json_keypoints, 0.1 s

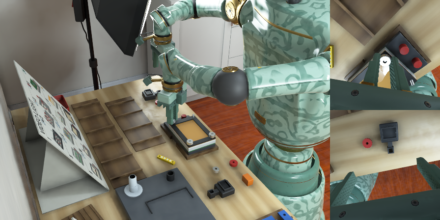R 346 -366 118, 1 0 -100, 2 -100 0, 110. L 416 -133 69, 0 0 -100, -83 -55 0, 18. Base. Camera 871 808 825, -34 -75 -57, -91 42 -1
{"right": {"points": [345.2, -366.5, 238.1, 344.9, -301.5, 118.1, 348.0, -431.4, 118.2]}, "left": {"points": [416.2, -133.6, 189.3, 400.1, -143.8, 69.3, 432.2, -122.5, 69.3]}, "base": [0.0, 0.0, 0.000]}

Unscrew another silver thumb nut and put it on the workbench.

{"right": {"points": [345.4, -366.0, 238.3, 345.1, -301.1, 118.3, 348.2, -431.1, 118.3]}, "left": {"points": [415.2, -132.4, 187.8, 408.0, -145.7, 67.8, 421.6, -118.4, 67.8]}, "base": [0.2, 0.0, 0.000]}
